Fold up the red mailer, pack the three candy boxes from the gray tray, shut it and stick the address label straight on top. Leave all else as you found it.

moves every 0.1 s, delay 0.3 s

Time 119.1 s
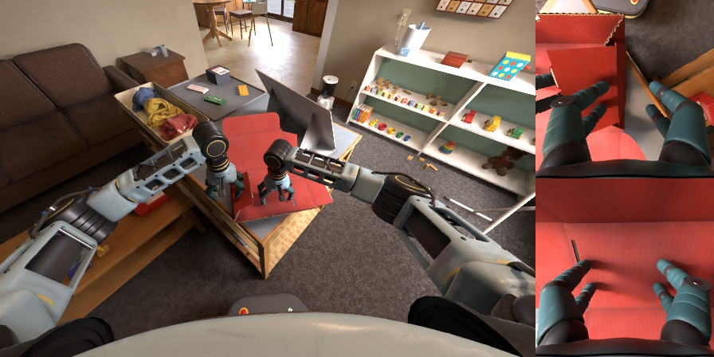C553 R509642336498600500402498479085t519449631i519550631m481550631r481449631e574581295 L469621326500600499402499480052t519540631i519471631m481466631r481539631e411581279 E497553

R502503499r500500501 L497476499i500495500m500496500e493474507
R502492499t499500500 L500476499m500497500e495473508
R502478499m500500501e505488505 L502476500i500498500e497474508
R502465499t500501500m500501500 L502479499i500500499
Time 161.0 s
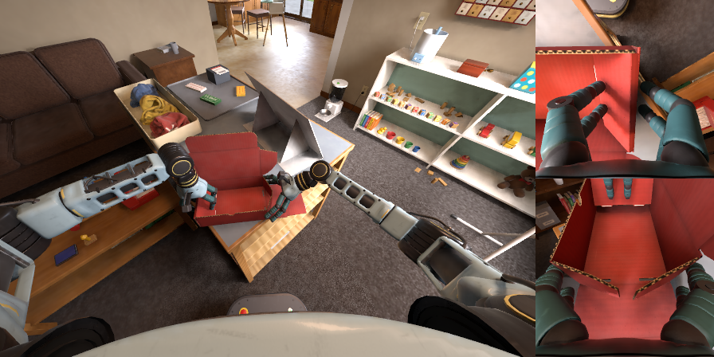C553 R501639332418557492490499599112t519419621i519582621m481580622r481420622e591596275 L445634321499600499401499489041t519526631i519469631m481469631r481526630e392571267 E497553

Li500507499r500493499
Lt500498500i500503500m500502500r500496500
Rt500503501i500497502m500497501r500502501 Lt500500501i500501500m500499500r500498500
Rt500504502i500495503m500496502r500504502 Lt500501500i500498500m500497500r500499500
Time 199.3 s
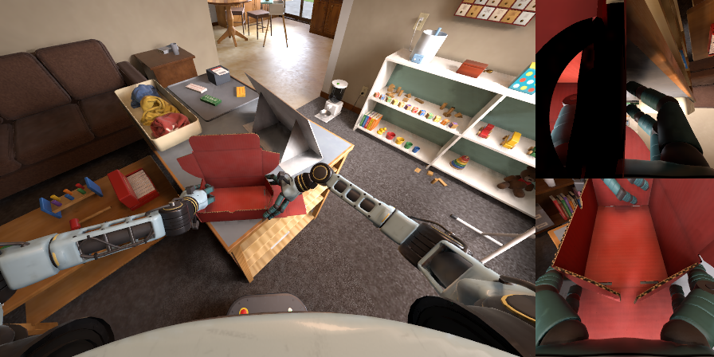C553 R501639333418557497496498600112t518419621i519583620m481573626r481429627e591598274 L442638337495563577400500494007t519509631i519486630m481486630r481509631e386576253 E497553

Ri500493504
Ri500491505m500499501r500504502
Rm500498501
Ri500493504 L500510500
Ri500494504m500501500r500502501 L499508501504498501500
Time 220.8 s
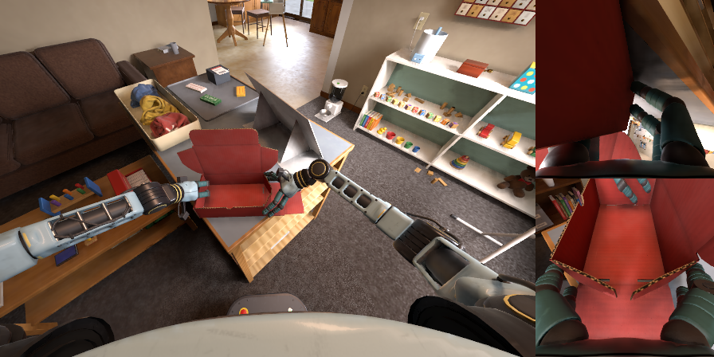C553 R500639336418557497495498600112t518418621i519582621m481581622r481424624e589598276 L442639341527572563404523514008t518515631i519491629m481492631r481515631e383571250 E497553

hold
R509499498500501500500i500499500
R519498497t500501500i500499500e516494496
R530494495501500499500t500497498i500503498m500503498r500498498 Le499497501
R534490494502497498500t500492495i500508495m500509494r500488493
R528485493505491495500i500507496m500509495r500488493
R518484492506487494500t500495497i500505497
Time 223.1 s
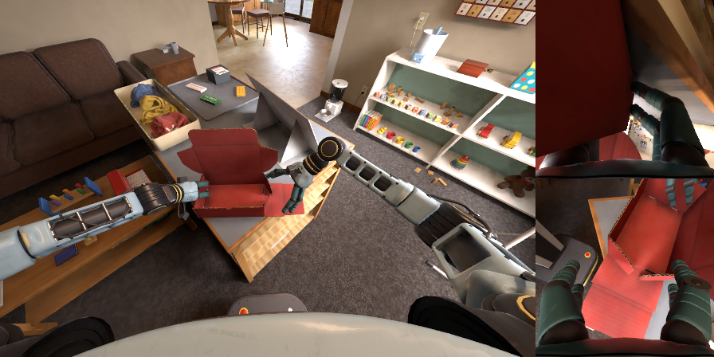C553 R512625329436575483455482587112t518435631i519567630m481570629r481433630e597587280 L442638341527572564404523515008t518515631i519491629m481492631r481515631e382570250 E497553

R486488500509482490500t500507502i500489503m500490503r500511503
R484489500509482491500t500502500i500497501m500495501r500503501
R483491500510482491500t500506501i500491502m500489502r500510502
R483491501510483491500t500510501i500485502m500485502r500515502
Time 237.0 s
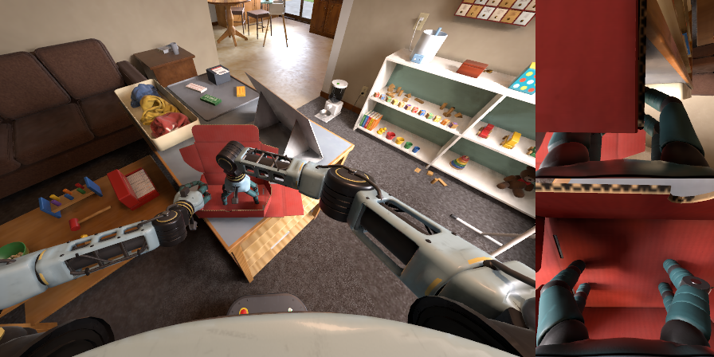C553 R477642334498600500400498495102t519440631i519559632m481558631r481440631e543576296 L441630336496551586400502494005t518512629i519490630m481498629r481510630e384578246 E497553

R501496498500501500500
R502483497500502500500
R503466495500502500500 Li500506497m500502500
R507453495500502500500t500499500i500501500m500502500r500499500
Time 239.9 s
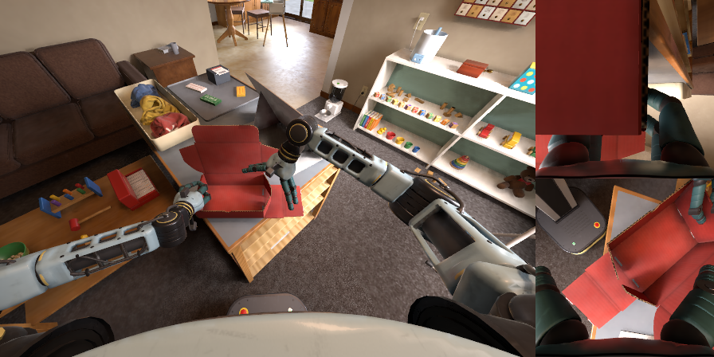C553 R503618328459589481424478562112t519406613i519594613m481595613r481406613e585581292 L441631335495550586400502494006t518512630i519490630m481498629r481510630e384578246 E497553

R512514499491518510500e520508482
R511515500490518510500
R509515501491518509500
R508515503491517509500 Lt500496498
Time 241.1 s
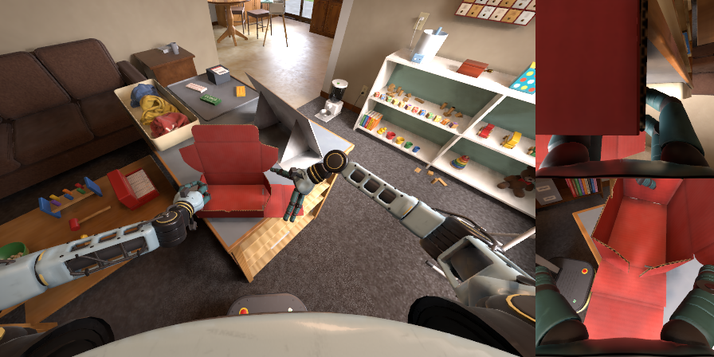C553 R512630330424564492482490598112t519406613i519594613m481595613r481406613e600592274 L441630335495550586400502494005t518511630i519490630m481498629r481510630e384578246 E497553

R465516506
R468511503
R479505501
hold
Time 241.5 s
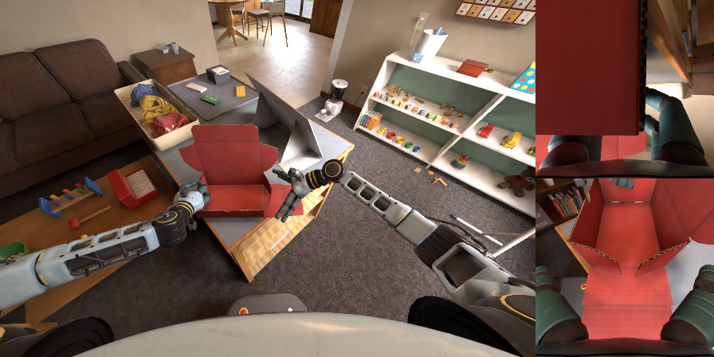C553 R508636333418558499498499600112t519406613i519594613m481595613r481406613e596596272 L441630335495550586400502494005t518511630i519490630m481498629r481510630e384578246 E497553

hold
hold
hold
hold
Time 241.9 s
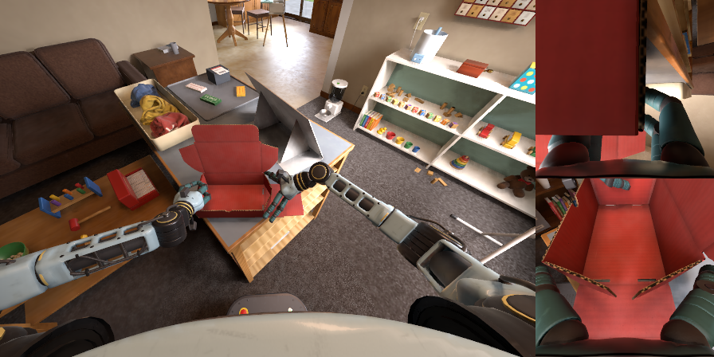C553 R500639334418557500499499600112t519406613i519594613m481595613r481406613e591598274 L441630335495550586400502494005t518511630i519490630m481498629r481510630e384578246 E497553

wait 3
R495501498
R491501497
hold
R495500498
hold
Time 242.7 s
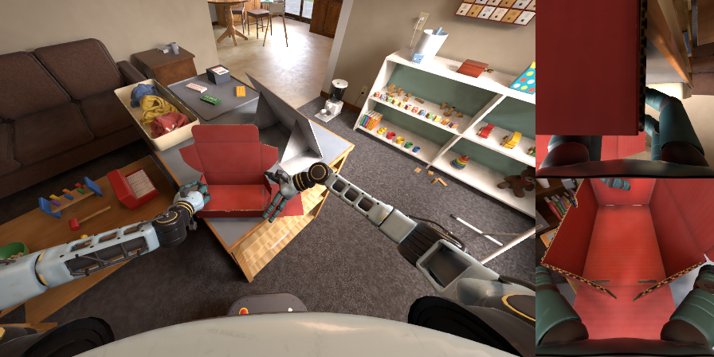C553 R499639334418557500499499600112t519406613i519594613m481595613r481406613e590598274 L441630335495550586400502494005t518511630i519490630m481498629r481510630e384578246 E497553

hold
R499501499
hold
Rm500487508r500513508
hold
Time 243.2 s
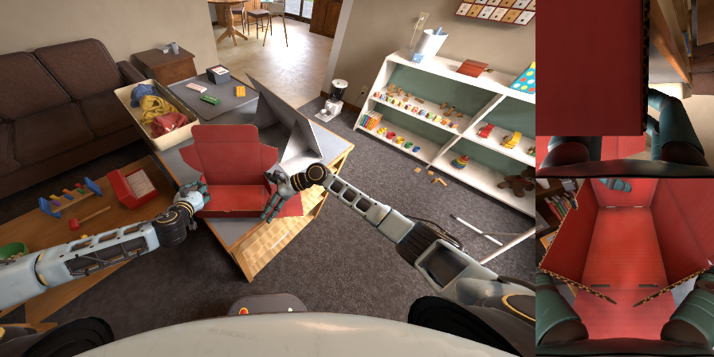C553 R497638334418557500499499600112t518405612i519595613m481595613r481406613e590598275 L441630335495550586400502494005t518512630i519490630m481498629r481510630e384578246 E497553

Rr500511507
Rr500505503
Rt500502502i500497503m500499501
Rt500505504i500494506m500495503r500507504
hold
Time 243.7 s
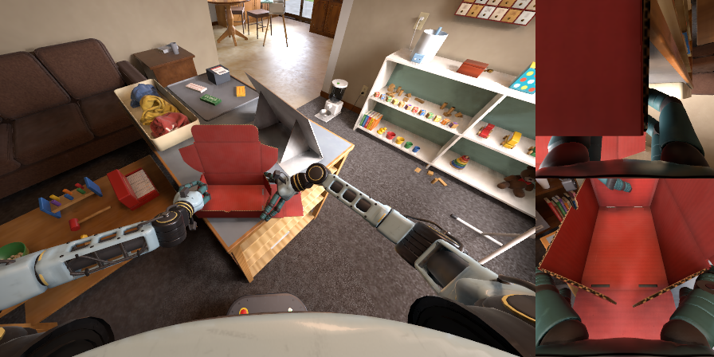C553 R497639333418557500499499600112t518405612i519595613m481583621r481417621e590598274 L441630335495550586400502494005t518512630i519490630m481498629r481510630e384578246 E497553

Rt500504504i500493506m500495503r500506503
Rt500504503i500491506m500495502r500505502
Rm500496502r500504502
Ri500494504r500504502
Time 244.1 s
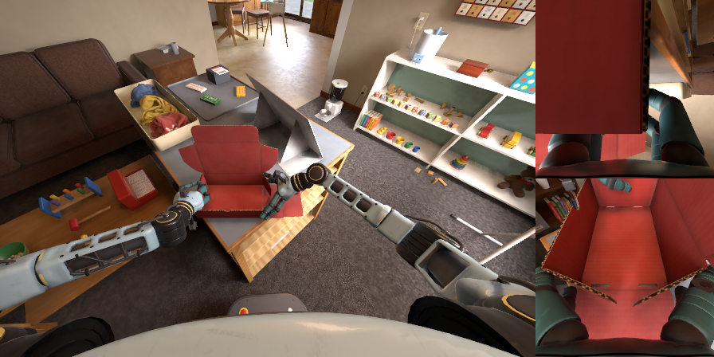C553 R498639334418557500499499600112t518408615i519593614m481578623r481424624e590598274 L441630335495550586400502494005t518512630i519490630m481498629r481511630e384578246 E497553

Rt500504503m500497502r500505503
Ri500496503m500496502r500506503
hold
Rt501503502m500495502r500507503 L501503499t500495498i500508497r500493497
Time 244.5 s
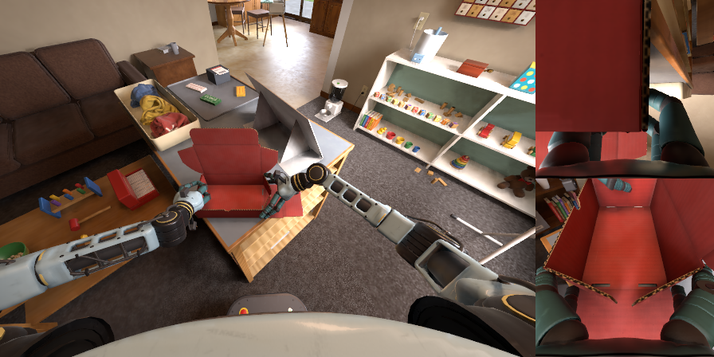C553 R498638333418557500499499600112t518410616i519589617m481575625r481426625e590598274 L441630336495550586400502494005t518512630i519490630m481498629r481511630e384578246 E497553

L501504499t500494498m500503499r500492497
Rm500495503r500507503 L501506499m500505498
Rm500494503 L501507499
Rr500507503 L500508499
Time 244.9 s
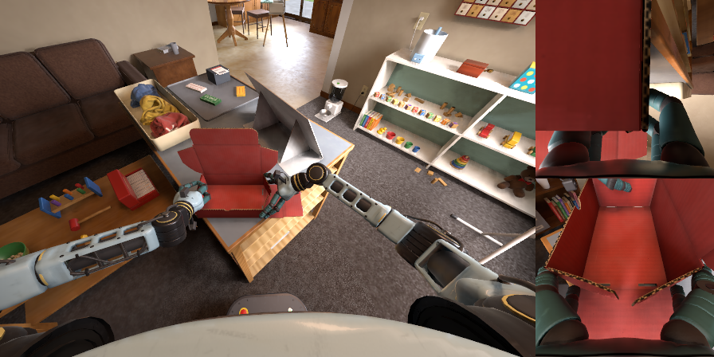C553 R498638334418557500499499600112t519412617i519588618m481574626r481427626e590598275 L441630336495550586400502494005t518512630i519490630m481498629r481510630e384578246 E497553

Rt500502501m500493503 L500510499
Ri500496502r500507503 L500511499
Rt499502502i500496503r500508504 L500511499t500496499i500508497
Rt499502502i500496503m500492504r500508504 L500511499
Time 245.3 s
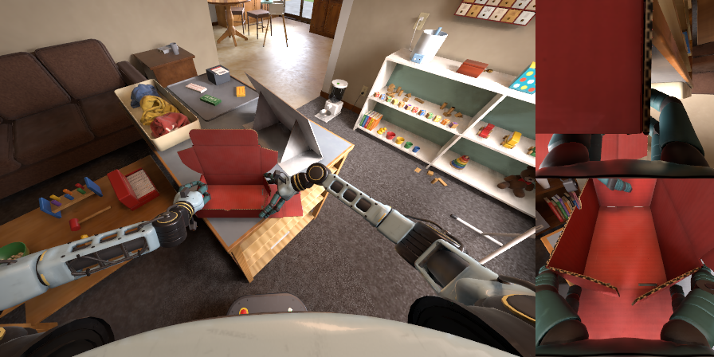C553 R498639334418557500499499600112t519413618i519588618m481573626r481429627e589598275 L441631336495550587400502494005t518512630i519491630m481499629r481510630e384578246 E497553

hold
Ri500496502
hold
hold
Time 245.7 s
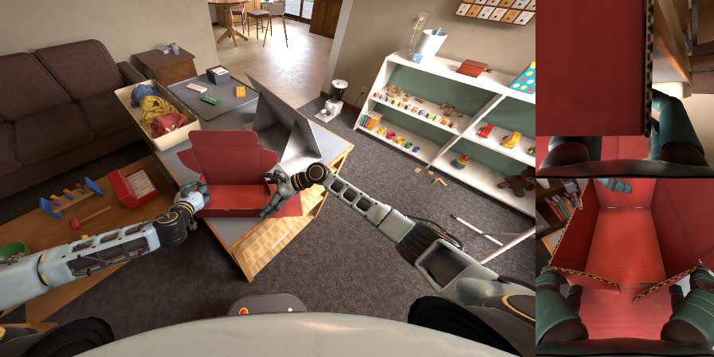C553 R498638334418557500499499600112t518414619i519586619m481572627r481430628e589598275 L441631336495550587400501494005t518513630i519491630m481499628r481511630e384578246 E497553

Rt501503501m500493503
hold
Ri500498502m500492503 Lt501493498i500510496m500506498r500489496
Rt500504502i500496502r500507503 L499509499t501488495i500516492m500513493r500483492
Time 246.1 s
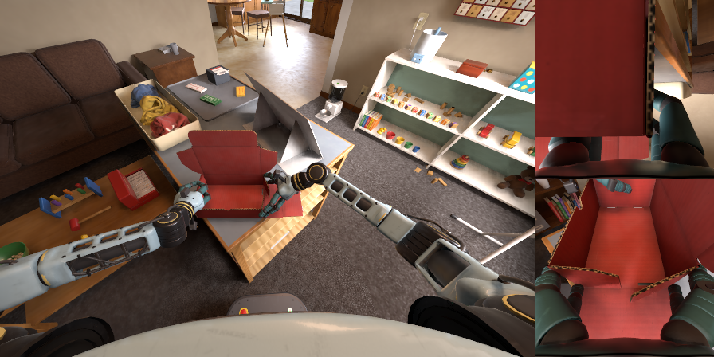C553 R498638334418557500499499600112t518414619i519584620m481571628r481431629e589598275 L441631336495550587400501494005t518513630i519492630m481499628r481511630e384578246 E497553

Rt500505503i500494503m500490504r500509503 L499507499t500486494i500519490m500515491r500480490
Ri500494503 L499506499r500480490
Rm500493503r500506502 L499505499
Ri500497502m500496502r500502501 L499504499
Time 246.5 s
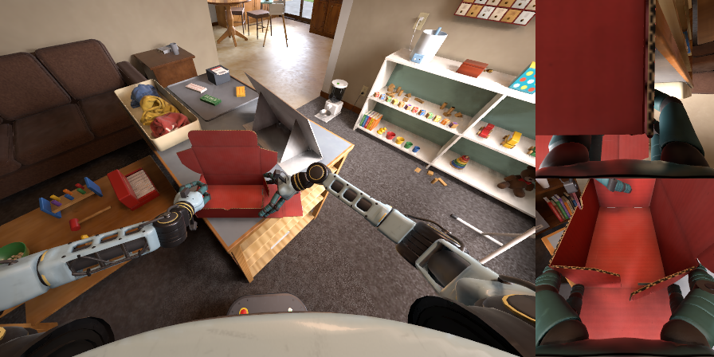C553 R498638334418557500499498600112t519417620i519583620m481570628r481432629e590598275 L441631336495550587400501494004t519513630i519492630m481499628r481510630e384578246 E497553

Ri500498501m500498501r500500501
Rt500503502m500499501r500499500
Ri500499501r500499500
Rm500500501r500498499
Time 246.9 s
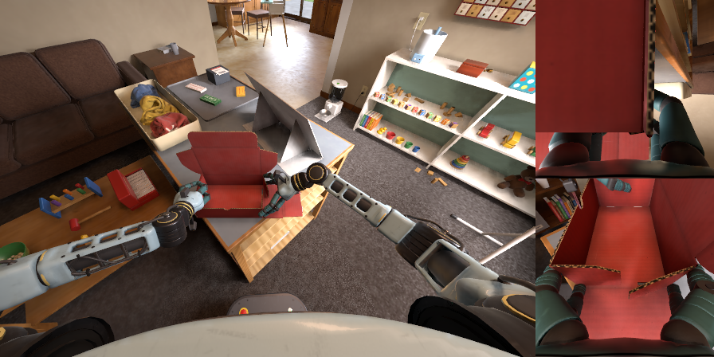C553 R498638334418557500499498600112t519417620i519582621m481570628r481434630e589598275 L441631336495550586400501494004t518513630i519493630m481500628r481510630e384578246 E497553

hold
Rt500502501m500500499
Rr500498499
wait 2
Rm500500501r500498499
hold
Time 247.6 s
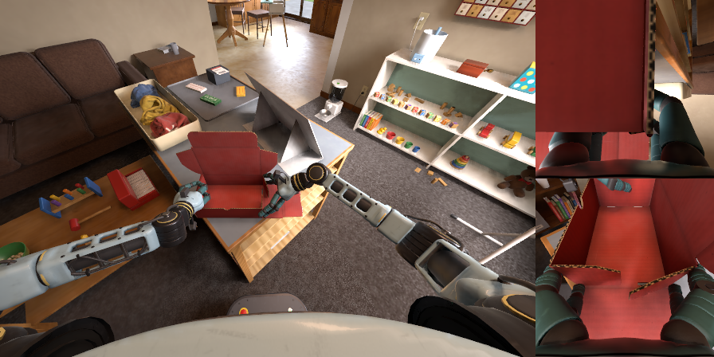C553 R498638334418557500499498600112t519417620i519583621m481572627r481433630e590598275 L441631336495550586400502494004t518513630i519493630m481500628r481510630e384578246 E497553

Rr500498499
hold
hold
hold
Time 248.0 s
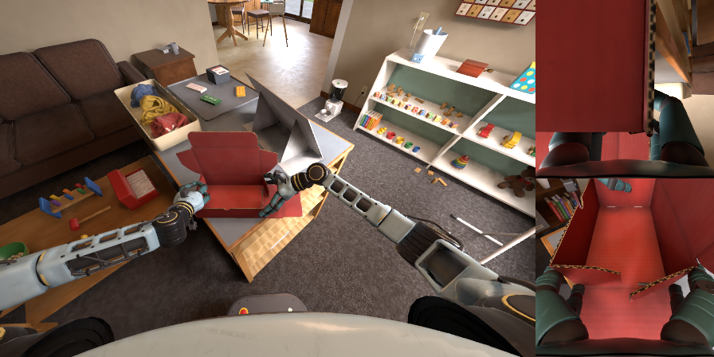C553 R498638334418557500499498600112t519417620i519583621m481572627r481432629e590598275 L441631336495550586400502494004t518513630i519493630m481500628r481510630e384578246 E497553

hold
Rm500499500
hold
L500506499
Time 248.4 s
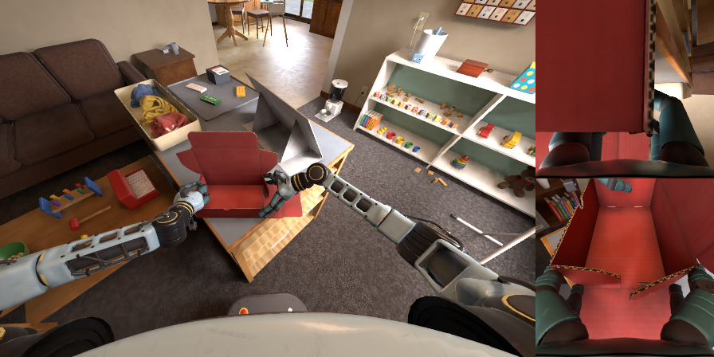C553 R498638334418557500499498600112t519417620i519583621m481573628r481431629e590598275 L441631336495550586400502494004t518513630i519493630m481500628r481510630e384578246 E497553

L500507499t501488495i500517491m500514493r500482491
L500509499
L501510499
L501511499
hold
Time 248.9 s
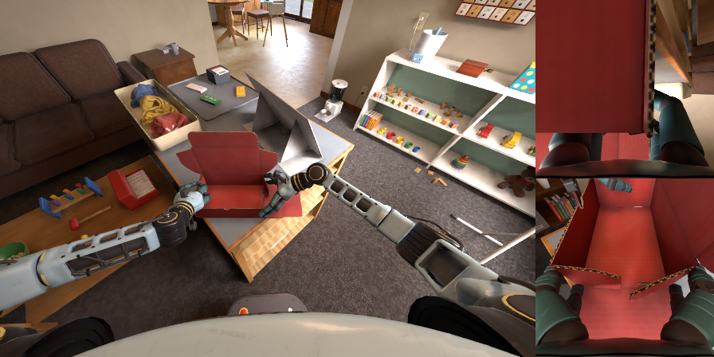C553 R498638334418557500499498600112t519417621i519583620m481573627r481431629e589598275 L441631336495550587400501494004t518513630i519493630m481500628r481510630e384578246 E497553

L500512499
Lt500488495i500516492m500513493r500483491
Lm500512493
hold
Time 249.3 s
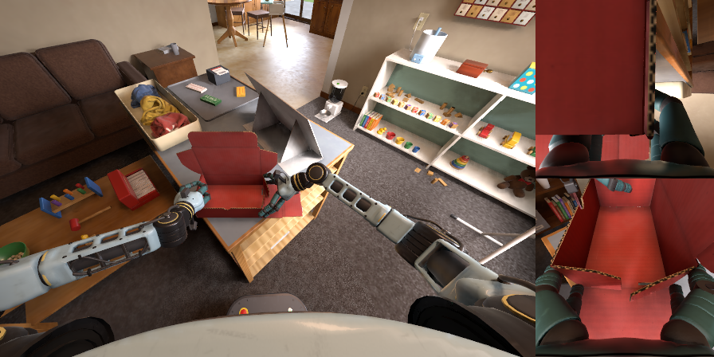C553 R498638334418557500499499600112t519418621i519583620m481573627r481431629e589598275 L441631336495549587400501494004t519513630i519493630m481500628r481510630e384579246 E497553

hold
L501509499t500482491i500524485m500520486r500474484
L501507499t500477488i500530479m500526481r500468479
L501505499i500531479m500527480r500467478
L500503499
L500502499i500530479
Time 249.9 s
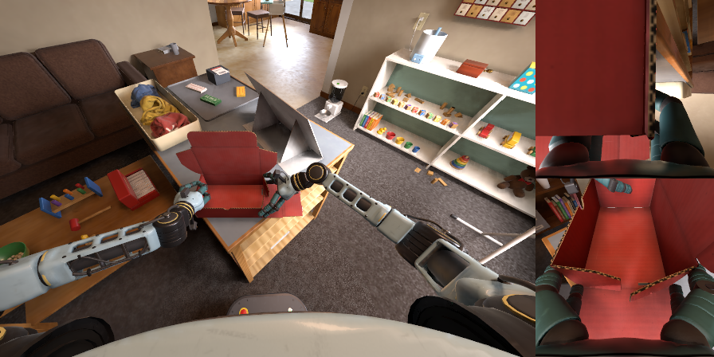C553 R497638334418557500499498600112t519418621i519583620m481573627r481431629e589598275 L441631336495549587400501494003t518513630i519493630m481500628r481510630e384579246 E497553

hold
hold
hold
L501502499
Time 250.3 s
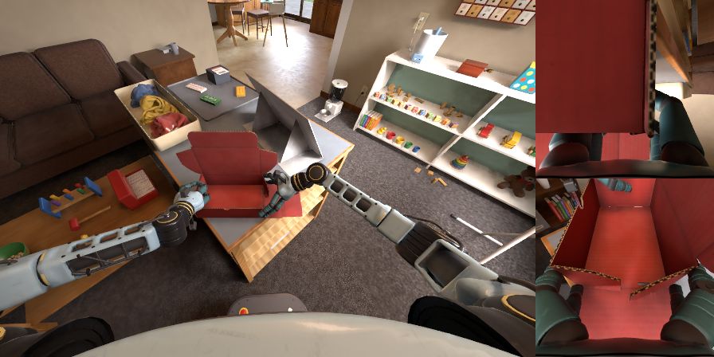C553 R498638334418557500499499600112t519418621i519583620m481573627r481431629e590598275 L441631336495550586400501494003t518513630i519493629m481500628r481510630e384578246 E497553

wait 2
L501501499t500488495i500517491m500515491r500482491
Lt500499500i500499500m500499500r500499500
L501500499t500502500i500498500m500498500r500502500
L501499499t500503500i500498500m500497500r500502500
Lr500501499
hold
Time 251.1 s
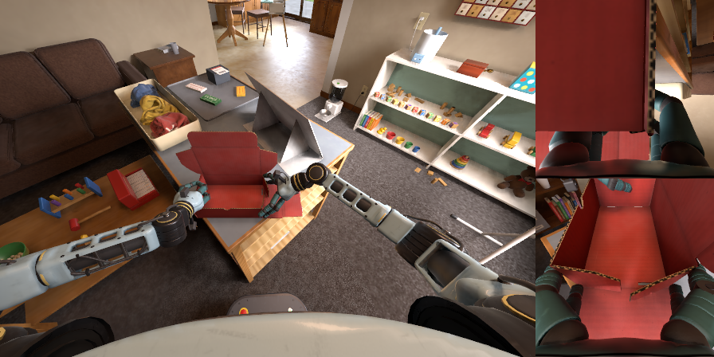C553 R498638333418557500499499600112t519418621i519583620m481573627r481431629e590598275 L441631336495551586400501494004t518513631i519492630m481500628r481511631e384578246 E497553

Lt500499499
L501500499t500498499
hold
hold
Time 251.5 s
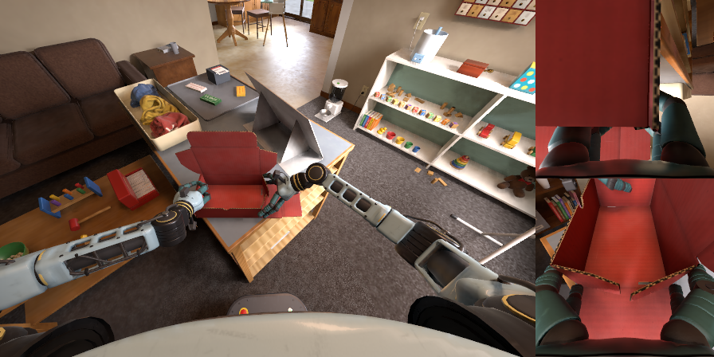C553 R497638333418557500499499600112t519418621i519583620m481572627r481431629e590598274 L441630335495551586400502494010t518517631i519491630m481497628r481513630e384578245 E497553

L501500499t500503500i500492501m500488502r500505501
L501499499t500505500i500491501m500486503r500506501
L500498499t500505500m500487502
Li500495500m500492501
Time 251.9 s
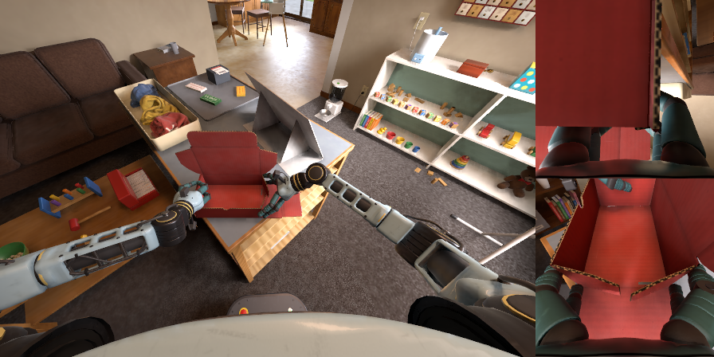C553 R497638333418557500499499600112t519418621i519583620m481572627r481431629e590598274 L441630335495551586400502494011t518517631i519490630m481497628r481513630e384578245 E497553

Lt500498500m500495501
Lr500501500
hold
hold
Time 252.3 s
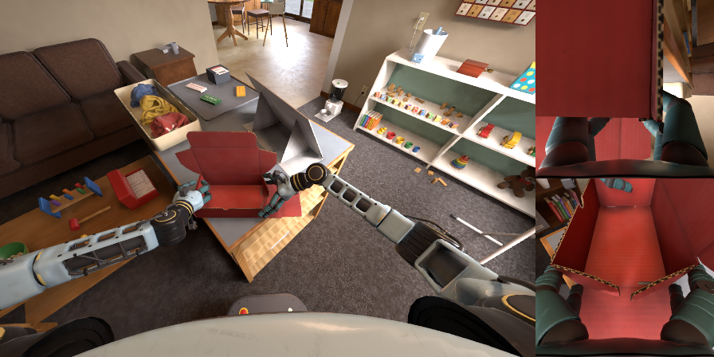C553 R497638333418557500499499600112t519418621i519583620m481572627r481430629e590598274 L441629335496551586400502494025t518522631i519482631m481483630r481518631e384578245 E497553

R509499499i500498501 L500493499499501500500m500499500r500501500
R519496499t500501500i500499500 L499484500497502501500
R530493498503500500500t500499499i500501499m500501499r500499499 L498476501494503501500
R534491496504499501500t500490494i500510493m500515490r500484490 L498474501492503501500
R527493496504499501500i500511493m500518489r500480488 L499480500493502500500
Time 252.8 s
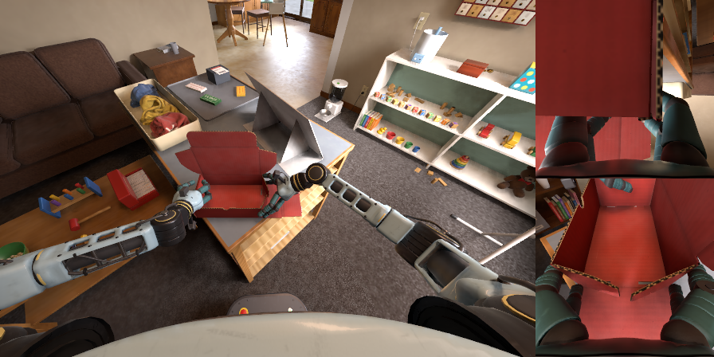C553 R498638333418557500499499600112t519418621i519583620m481572627r481430629e590598274 L441629335496551586400502494023t518519631i519481631m481481631r481519631e384577245 E497553

Ri500508495
Rt500497498m500508495r500490494
hold
hold
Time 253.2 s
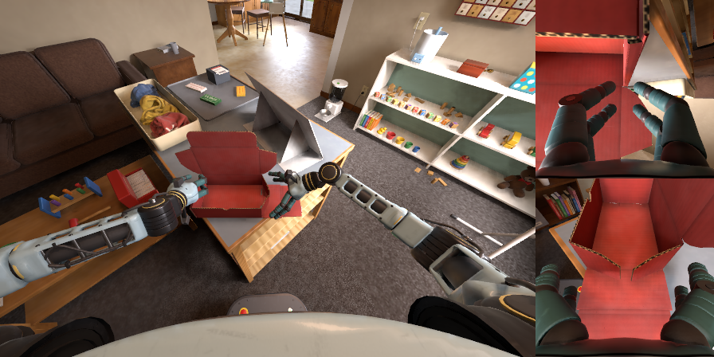C553 R507636333418557502499495600112t519412618i519586619m481582621r481419622e597596271 L440621336498557582400501497023t518519631i519480631m481480631r481520631e382572245 E497553

hold
R509496497506496501500t500513508i500487508m500488507r500511506 L501499499496500500500t500509500i500491500m500492500r500508500
R517493495512493501500r500510506 L503497499491501501500
R523490494517490502500t500512508i500488508m500489507r500510506e519491490 L505495498487501501500i500493500m500493500
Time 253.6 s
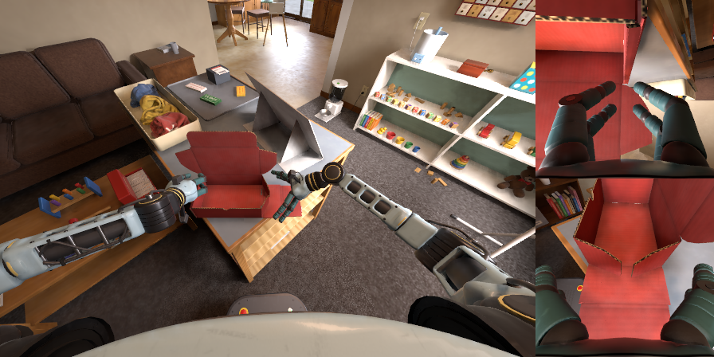C553 R509635332418557502498495600112t519409616i519590616m481590616r481409616e598596270 L440620336498559581400501497023t518519631i519480631m481480631r481520631e382571245 E497553

R523490493519489502500t500510506i500491506m500490506r500510506 L508495497485501501500
R522491494519489502500t500513508i500487508m500486509r500509506 L510496496484500500500e505495518
R520492494518489502500t500513506i500486506m500487507r500514508 L511497496484500500500
R519493494518490502500t500512504i500486504m500487505r500513506 L511497496485500500500
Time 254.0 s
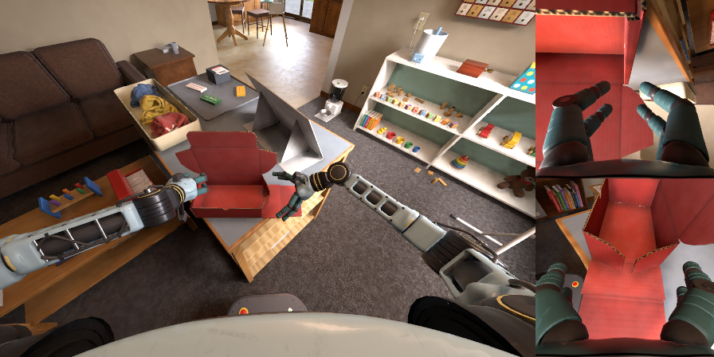C553 R513633332417556503492484598112t519421623i519579624m481580623r481418622e602595268 L441620335498565576400500498038t518528631i519473631m481473631r481527631e382570247 E497553

R519496494518490502500t500511501i500488502m500487502r500513504 L512498496485501500500
R520498494519489502500t500512500i500487500m500487500r500511501 L512498496485501501500
R522501493519489502500t500511500i500489500m500489500r500513501 L512499496485501501500
R523503493518489502500t500511500i500490500m500489500r500512500 L511500496485500500500
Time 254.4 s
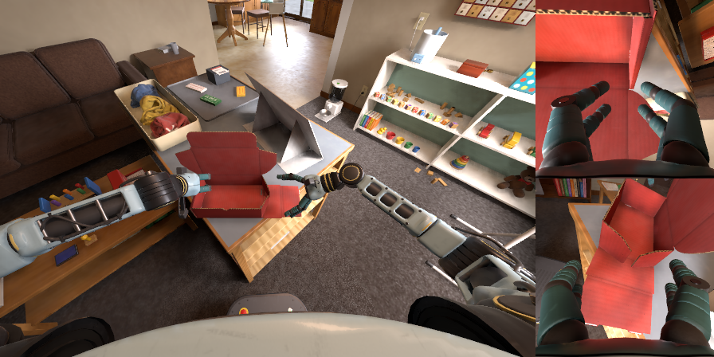C553 R520631330415553504481463591112t519436631i519564631m481566631r481432630e607593264 L444619334498577564400500498040t518528631i519472631m481472631r481528631e383570253 E497553

R523504492518489502500t500511500i500489500m500489500r500511500 L511500497485500500500
R523505492518489502500t500511500i500489500m500489500r500511500 L510501498485500500500
R523507492519489502500t500511500i500489500m500489500r500511500 L510502498485500500500
R523508493519490502500t500504500i500490500m500489500r500511500 L510504499485500500500
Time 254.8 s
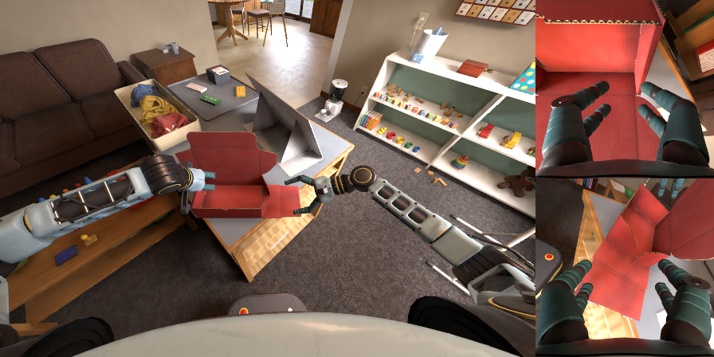C553 R526630328413550505472444578084t519451632i519551631m481552631r481446632e610592259 L448618332498587549400499499040t518528631i519472631m481472631r481528631e387571259 E497553

R521509494519490502500t500505500i500496500m500496500r500510500 L511505499485500500500
R519510495518490502500i500496500m500495500r500504500 L511506499485500500500
R517511497518489502500t500500499i500500499m500499500r500500499 L511507499485500500500
R514513499518489502500t500505499i500491499m500491499r500507499 L510509500485500500500
